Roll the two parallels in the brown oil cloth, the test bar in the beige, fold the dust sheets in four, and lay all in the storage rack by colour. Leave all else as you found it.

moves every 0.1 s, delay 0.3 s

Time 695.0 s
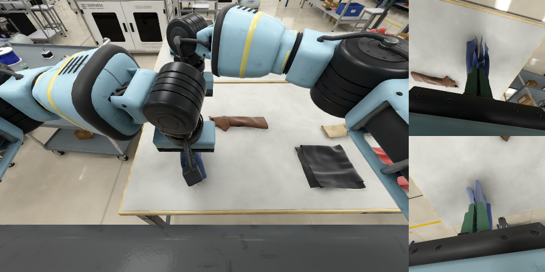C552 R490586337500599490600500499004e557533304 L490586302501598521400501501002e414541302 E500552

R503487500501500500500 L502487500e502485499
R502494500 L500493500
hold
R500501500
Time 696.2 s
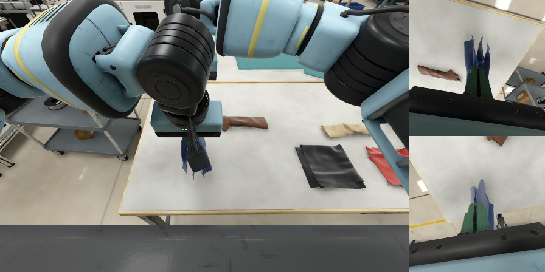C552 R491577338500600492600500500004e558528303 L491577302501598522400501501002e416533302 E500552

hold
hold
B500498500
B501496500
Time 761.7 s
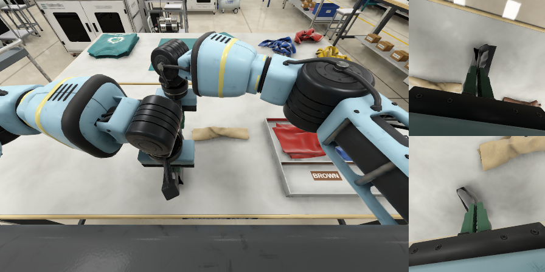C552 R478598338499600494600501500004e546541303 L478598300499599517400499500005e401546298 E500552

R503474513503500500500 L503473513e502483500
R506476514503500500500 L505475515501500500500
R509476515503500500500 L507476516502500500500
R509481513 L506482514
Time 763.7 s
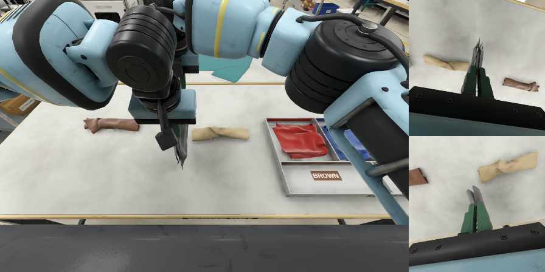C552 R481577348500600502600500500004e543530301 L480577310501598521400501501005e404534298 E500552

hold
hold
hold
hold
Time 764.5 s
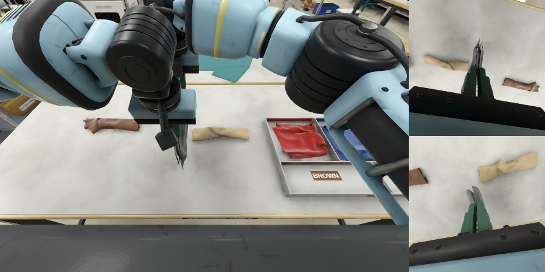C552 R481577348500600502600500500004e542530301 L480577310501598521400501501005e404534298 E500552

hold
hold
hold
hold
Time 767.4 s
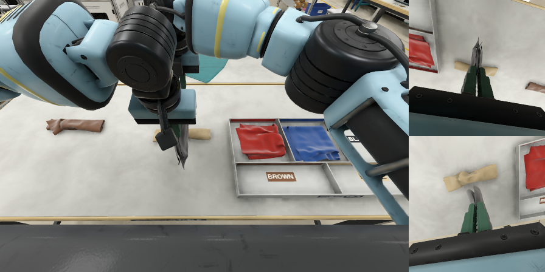C552 R481577349500600502600500500004e543530301 L480577310501598521400501501005e404534298 E500552

B501462499
B501461499
B501461500
B501460500
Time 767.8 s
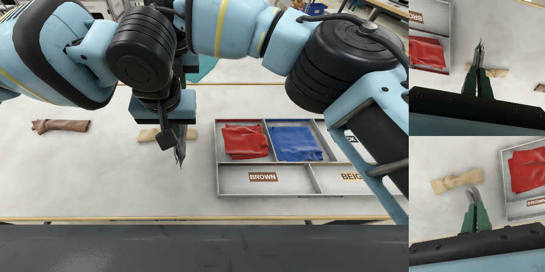C552 R481577349500600502600500500004e542530301 L480577310501598521400501501005e404534298 E500552

B501460500
B501460499
B501459499
B501459500
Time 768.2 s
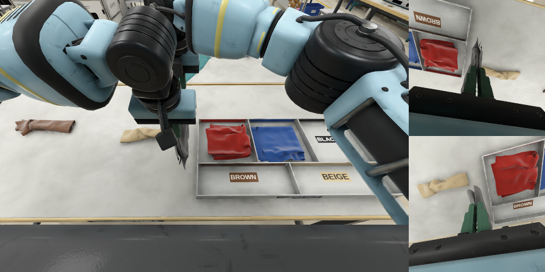C552 R481577349500600502600500500004e543530301 L480577310501598521400501501005e404534298 E500552

B501459500
B501460500
B501460499
B501460499
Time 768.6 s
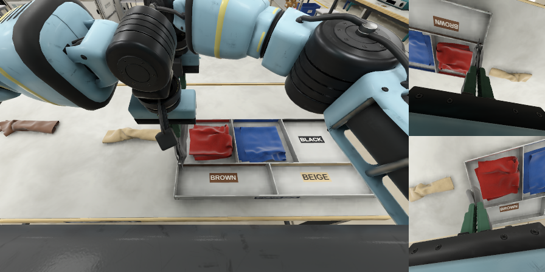C552 R481577349500600502600500500004e542530301 L480577310501598521400501501005e404534298 E500552

B501461500
B501462500
B501462500
B501463499
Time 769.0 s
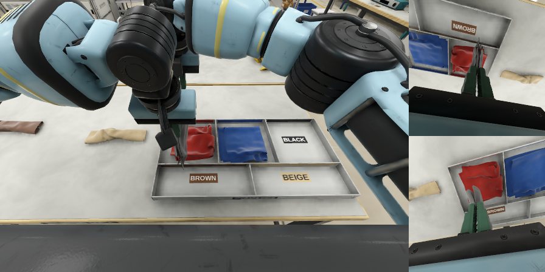C552 R481577349500600502600500500004e542530301 L480577310501598521400501501005e404534298 E500552

B501464499
B501465500
B500465500
B500467500
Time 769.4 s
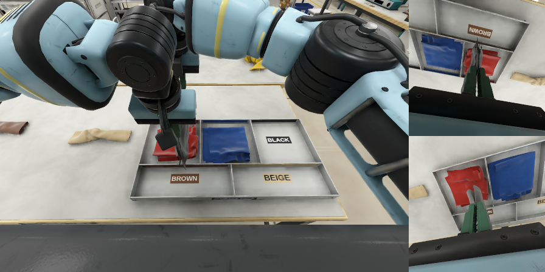C552 R481577349500600502600500500004e542530301 L480577310501598521400501501005e404534298 E500552

B501468499
B501470499
B501471500
B501472500
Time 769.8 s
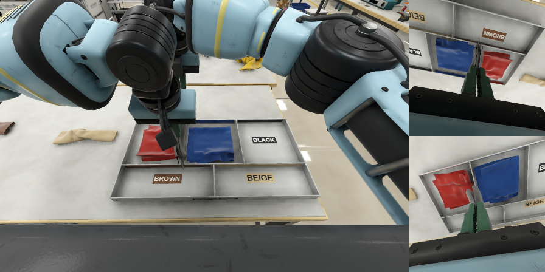C552 R481577349500600502600500500004e542530301 L480577310501598521400501501005e404534299 E500552

B501474500
B500476500
B500478500
B500479500
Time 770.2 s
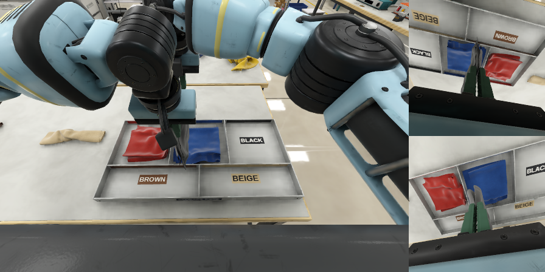C552 R481577349500600502600500500004e542530301 L480577310501598521400500501005e404534299 E500552

B501481500
B501483499
B500485499
B500487500
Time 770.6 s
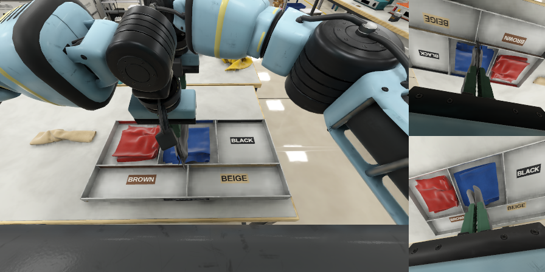C552 R481577349500600502600500500004e542530301 L480577310501598521400501501005e404534299 E500552

B500488500
B500490500
B500493500
B501495500
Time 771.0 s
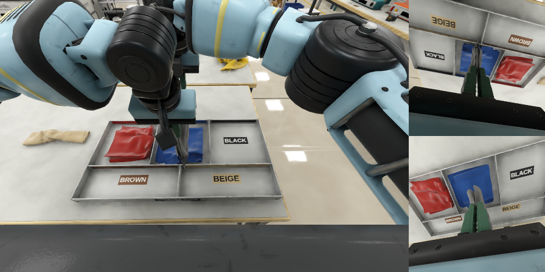C552 R481577349500600502600500500004e543530301 L480577310501598521400501501005e404534299 E500552

hold
hold
hold
hold
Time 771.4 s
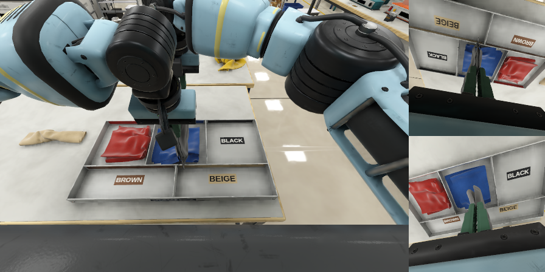C552 R481577349500600502600500500004e542530301 L480577310501598521400501501005e404534298 E500552

hold
hold
hold
hold
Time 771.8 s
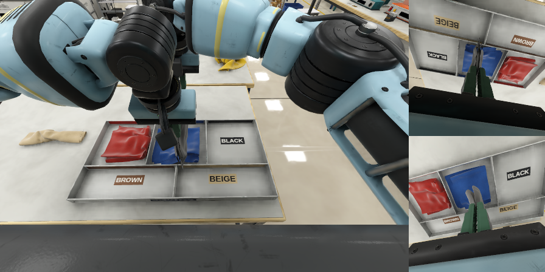C552 R481577349500600502600500500004e543530301 L480577310501598521400501501005e404534299 E500552

hold
hold
hold
hold
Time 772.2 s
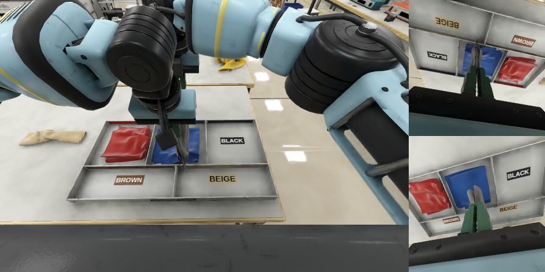C552 R481577349500600502600500500004e543530301 L480577310501598521400501501005e404534299 E500552

hold
hold
hold
hold
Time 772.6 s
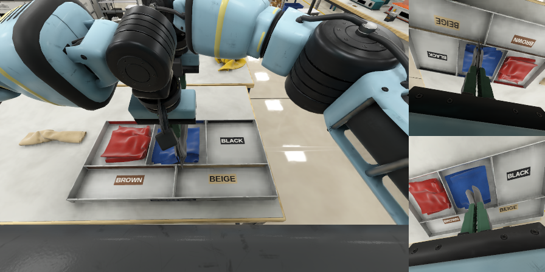C552 R481577349500600502600500500004e543530301 L480577310501598521400501501005e404534298 E500552

hold
R501500505 L502500506
R503501512501500500500 L504501512501500500500
R508504519502499500500 L507504519502499500500
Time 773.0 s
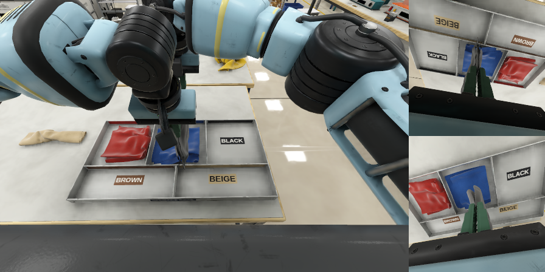C552 R481577349500600502600500500004e543530301 L480577310501598521400501501005e404534298 E500552

R512507523502499500500 L510507524502499500500
R513509521502500500500 L513510522502500500500
R513512517502500500500 L514514518502500500500
R515517513 L516519514
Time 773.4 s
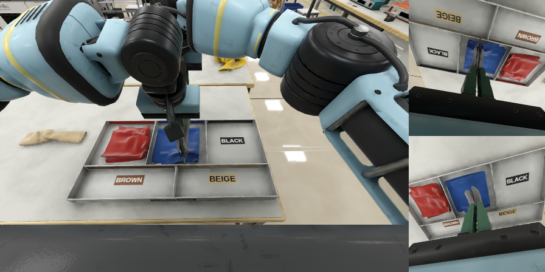C552 R484579356500600503600500501004e540531301 L483579318500597523400500500005e407535300 E500552

R516522510 L518522511
R518522507 L519522506
R520520505 L520519502
R522515502 L523515501
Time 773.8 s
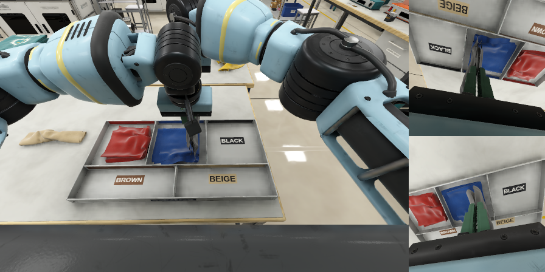C552 R490586362500600505600500501004e543535302 L490586325500597524400500500005e414539302 E500552

R523512500 L525513502e523504504
R526512500 L526513502e524503503
R528513501 L526513501
R527513501 L526513500
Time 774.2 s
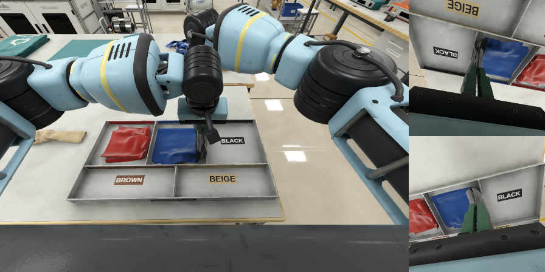C552 R500593363500600505600500501004e553539304 L500594325500597524400500500005e424543304 E500552

R526513500 L525512499
R525512501 L524512500501500499500
R524513501 L523513500
R522517501500500499500 L523516500500500498500
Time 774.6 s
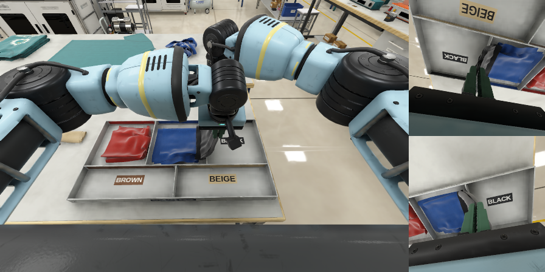C552 R512599363499600505600500501004e565541304 L511600326500597524400500500005e435546305 E500552

R522520502 L522519500500500498500
R521520501500500499500 L521520501500500497500
R521519500 L521519501500500497500e516509497
R521521499500500499500 L521519500500500497500
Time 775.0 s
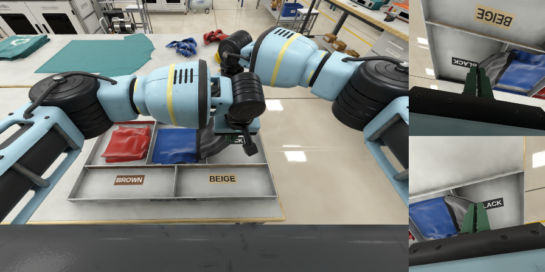C552 R522606364500600505600500501004e573545304 L521607326502597524400502499005e444551304 E500552

R521523499 L520520499501500497500
R519523499500500499500 L520521499501500497500
R519521500 L520521500500500497500
R520520501500500499500 L520520501500500497500
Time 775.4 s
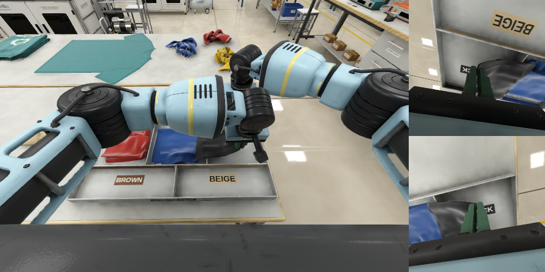C552 R531615364501600505600499501004e579549302 L530615326506597525400507499005e451556303 E500552

R522521500500500498500 L520519501500500496500
R520519501 L520518501500500496500
R519517501 L518517501500500496500
R517514500500500499500 L516515501501501496500
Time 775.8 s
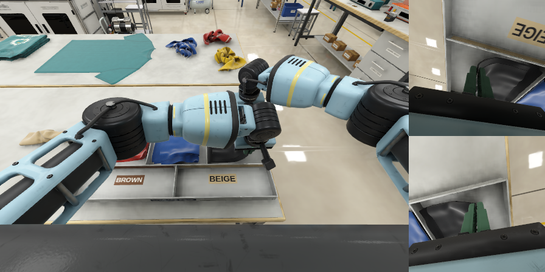C552 R540624364503600505600497501004e583553301 L539624326511596524401511499005e458562300 E500552

R514512499 L513512500501500497500
R510508499500500499500 L509509500500500497500
R505504500 L506505500e503501499
R501502500 Le502498500
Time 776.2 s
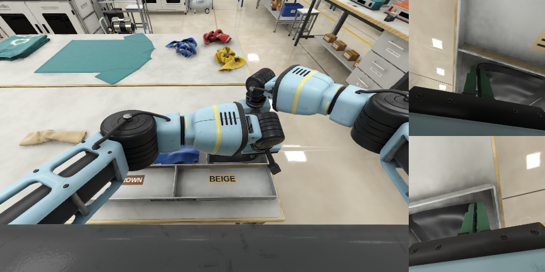C552 R547631364504600505600496501004e587557299 L546631326515596525401516499005e463566297 E500552

L501501500
hold
R500500500
hold
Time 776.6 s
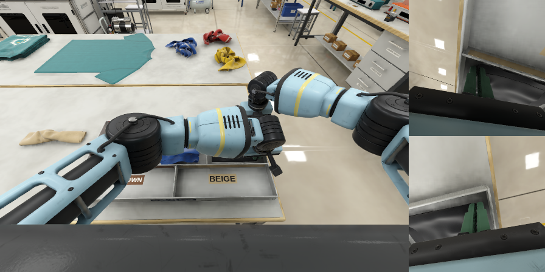C552 R548632364505600505600495501004e587557299 L548632326517595525402518500005e464566296 E500552

hold
L499499500
R499499500
hold
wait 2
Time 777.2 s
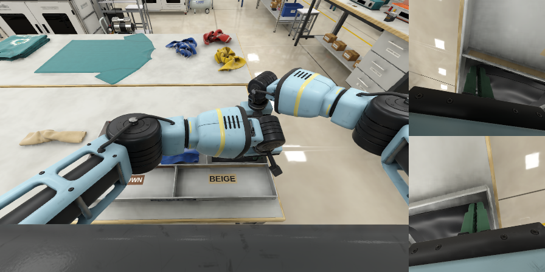C552 R548632364505600505600495501004e587557299 L547632326517595525402518500005e464566296 E500552

L500501500
R500500500500500500515 L500501499500500500503
R499501500500500500504 L499501499
R499502500500500500496 L498501499500500500504
hold
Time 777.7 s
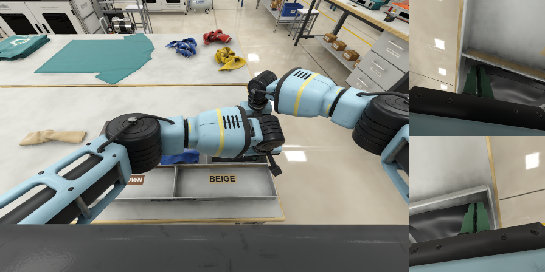C552 R548632364505600505600495501015e587557299 L547632326517595525402518500007e464567296 E500552

R499501500500500500504 L499500500500500500504
R499500500
R499498501 L499498500
R499491501 L499491500
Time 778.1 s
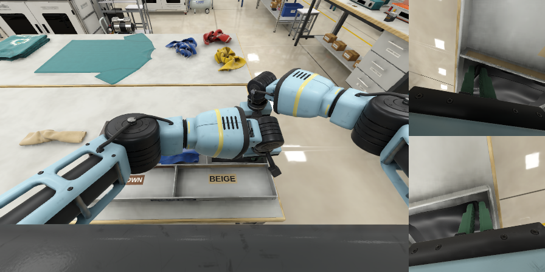C552 R548632364505600505600495501015e587557299 L547633326517595524402518500015e463567297 E500552

R499483500 L499483500
R499477500 L498477500
R499474499499500500506 L496474499499500502505
R499469501499500501500 L487469501498500506500
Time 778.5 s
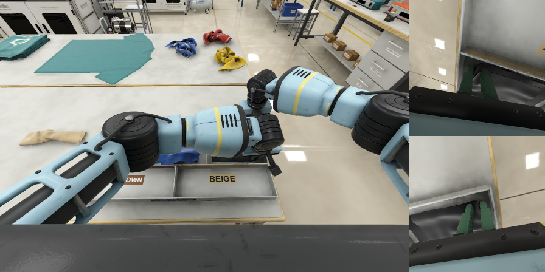C552 R547629364505600505600495501015e587555299 L546629326517595525402518500015e462565297 E500552

R499466502498499502506 L477465503496500508504e492475508
R500467501497499503500 L469467503496500509500e486475509
R500472499497499503503 L464472502496501510503e482480508
R501483499498494501500 L464483503497506508500e477487507
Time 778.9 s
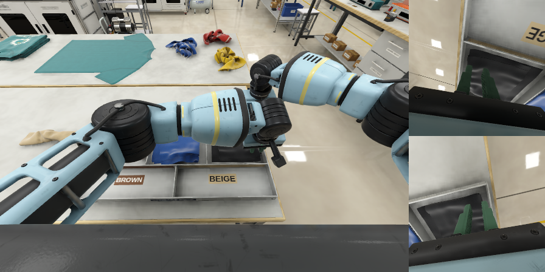C552 R547616364503600504600497501024e588549299 L541616326511597522401511499024e460557300 E500552

R501492499499488500503 L467491504497512505504
R502497499499484500500 L467497505497516503500
R503499498499483500503 L466499506498518502503
R502499497500482500500 L464499506499518502500
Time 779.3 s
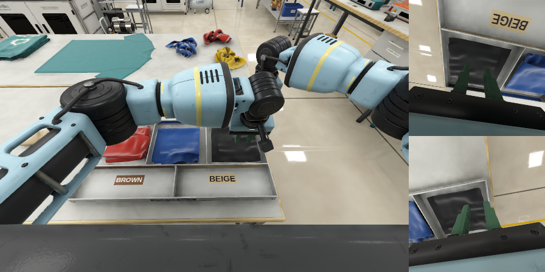C552 R547607364501600501599499511030e589545299 L526607328502599517400500508031e450551303 E500552

R502499496500481500500 L463499507498518502504
R503499496500482500500 L463499507498518502500e465496500
R503499495500482500505 L463499506498519502503e466495499
R503499494500482500500 L464499508498519502500e467497497
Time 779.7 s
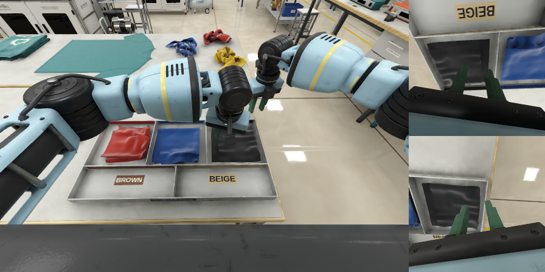C552 R548607363501600500593499537033e591545299 L511606330503599514406498535038e434551305 E500552

R503498494500482500503 L464500509498518502504e469498495
R503498494500482500500 L462499510498518502500
R502500493500481500503 L461500510498518502503
R502501491500482500500 L459500512498518502500
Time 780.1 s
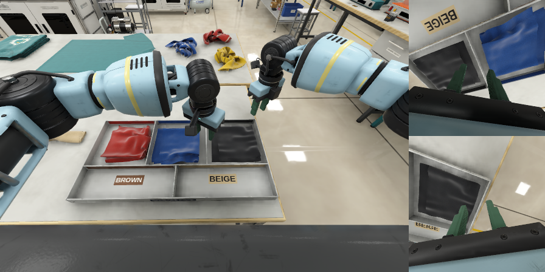C552 R549606360501600501579499561041e594545297 L495606334504599510420497560045e420549303 E500552

R503500490499482500500 L459499513498519502504
R503499490499482500500 L460499514498519502500
R502499490500482501505e509496496 L460500514499518501503e477496491
R503500490500482501500 L459500515499518501500
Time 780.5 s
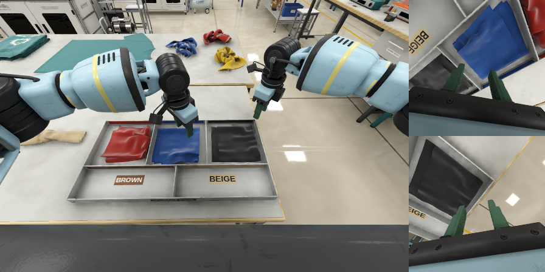C552 R550606356501600501559499581044e598545296 L477606339504600506440497580052e407549300 E500552

R503500489500481500503 L457500516499519502504
R504500488500482500500 L456499518498519502500
R504500488500482500503 L455498520498518502503
R504499487500482500500 L454499519499518502500
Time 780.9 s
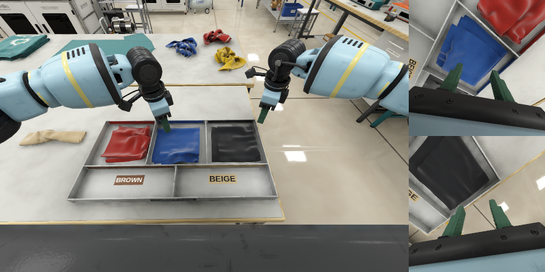C552 R551606352500600501534499594052e602544293 L459606346503600504464498593059e397548296 E500552

R503499487499483500500 L455500516499518502500e488496493
R502499489499486500500 L463499512499514502500e491495495
R501500493500491500500 L475498509499509501500
R501501497500496500500 L488500504500505501500
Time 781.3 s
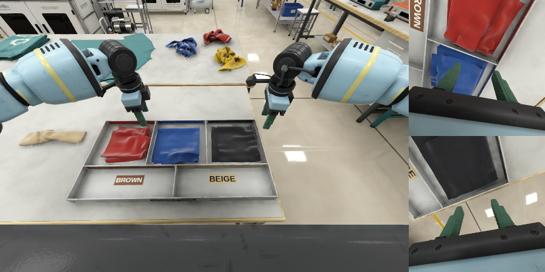C552 R553605346500600501508500600055e607544290 L439605354501600500491500600062e391547293 E500552

R501500499500499500504 L497499501500502500505
R500500500 L500500500500500500500
L500500500500500500497
R500500500500500500497
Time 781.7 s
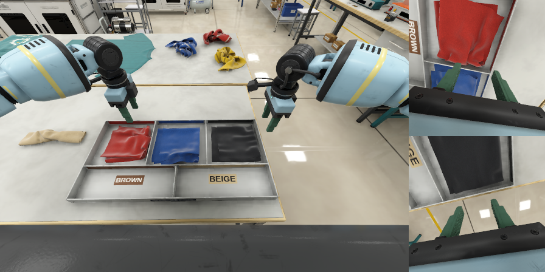C552 R553605344500600501499499600055e608544289 L433604356500600499500501600067e390546292 E500552

hold
R500500500
hold
hold
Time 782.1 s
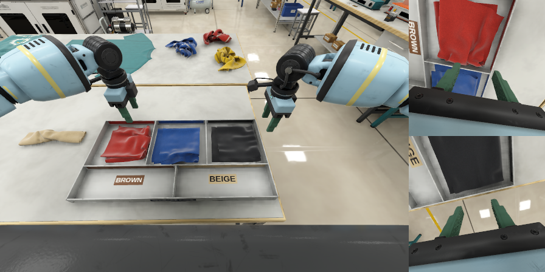C552 R553605344500600501500499600056e608544289 L433604356500600499500501600064e390546292 E500552

hold
B500502500
B500504500
B500505500
B500507500
B501509500
B501510500
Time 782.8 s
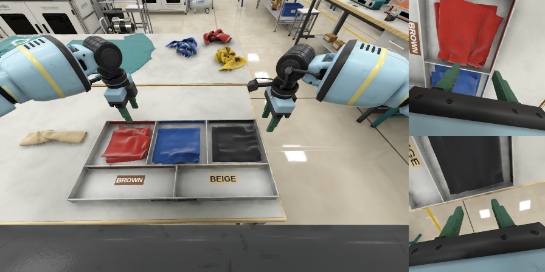C552 R553605344500600501500499600056e608544289 L433604356500600499500501600064e390546292 E500552

B500511500
B500513500
B501516500
B501517500
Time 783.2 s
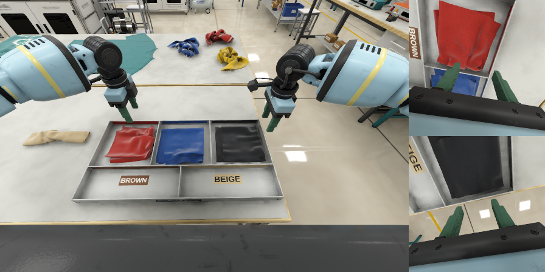C552 R553605344500600501500499600056e608544289 L433605356500600499500501600064e390546291 E500552

B501518500
B501520500
L501500500 B501522500
B501523501
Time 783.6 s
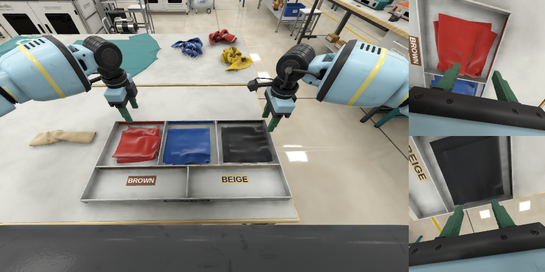C552 R553605344500600501500499600056e608544289 L433605356500600499500501600064e390546292 E500552

B501524501
B501526500
B501527500
B501528500
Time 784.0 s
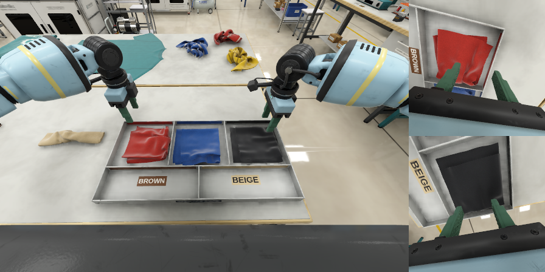C552 R553605344500600501500499600056e608544289 L433605356500600499500501600064e390546292 E500552

B501529500
B501531500
B501532500
B502533500
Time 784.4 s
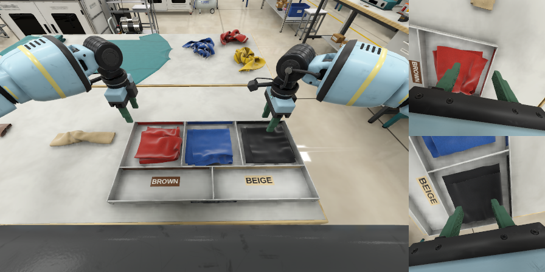C552 R553605344500600501500499600056e608544289 L433605356500600499500501600064e390546292 E500552

B502534500
B502535500
B501536501
B501536501
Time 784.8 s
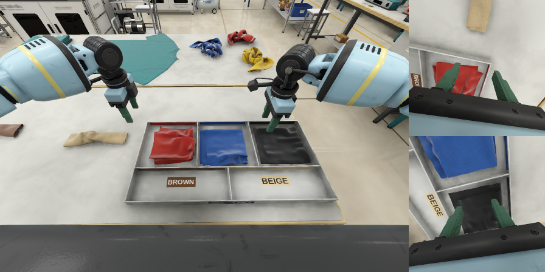C552 R553605344500600501500499600056e608544289 L433605356500600499500501600064e390546292 E500552

B501537500
B502538500
B502539500
B502539500
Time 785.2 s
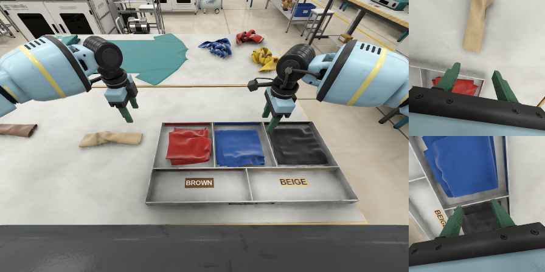C552 R553605344500600501500499600056e608544290 L433605356500600499500501600064e390546292 E500552

B502540500
B502540500
B501540501
B501541501
